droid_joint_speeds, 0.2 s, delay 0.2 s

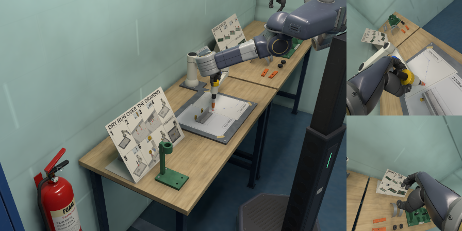R joints 48 54 -24 102 38 -90 0, 557 -359 504, 34 0 -94, 94 0 34, 41, tips 15 19 124, 23 74 125, 6 75 125, -10 40 66, -22 39 59. L joints 51 70 -105 80 101 -45 -50, 500 152 202, 0 0 -100, -36 93 0, 39, tips 15 -21 124, 24 -76 125, 6 -75 125, -10 -41 62, -21 -40 56. Torso joints 832. Base. Camera -778 1389 1161, 67 -49 -56, -60 -80 0

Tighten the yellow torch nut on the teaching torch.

[0.00, 0.00, 0.00, 0.01, 0.00, -0.01, 0.00, 0.58, 0.000, 0.000, 0.000, 0.000, 0.000, 0.000, 0.000, 0.000, 0.000, 0.000, 0.000, 0.000, 0.000, 0.000, 0.000, -0.58, 0.02, 0.28, -0.80, 0.34, -1.06, -1.51, 0.75, -0.003, 0.025, 0.010, 0.001, -0.012, 0.005, 0.000, -0.010, 0.005, 0.001, -0.002, -0.007, -0.001, -0.003, -0.006, 0.000, 0.000, 0.000, 0.00]
